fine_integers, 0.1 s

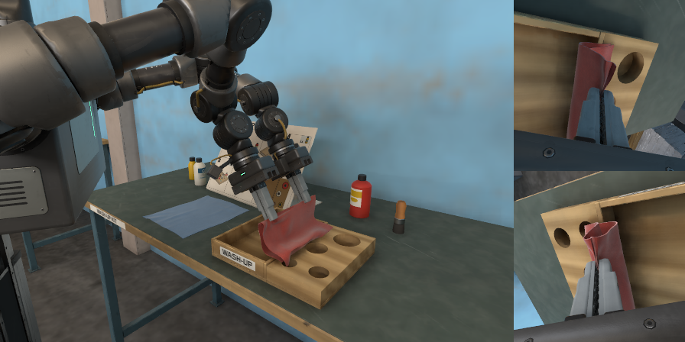R 484 -78 122, 27 -44 -86, -44 73 -51, 3. L 604 -4 121, 26 -44 -86, 44 -73 51, 3. Base. Camera 266 -675 401, 29 92 -27, 95 -31 -2
48435,-7755,12243,-7779,27887,-7691,252,60403,-388,12106,25187,7029,1923,257,0,0,0

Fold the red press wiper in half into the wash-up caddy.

47630,-6449,10842,-7810,28024,-7352,383,59693,888,10701,25424,7090,1867,297,0,0,4
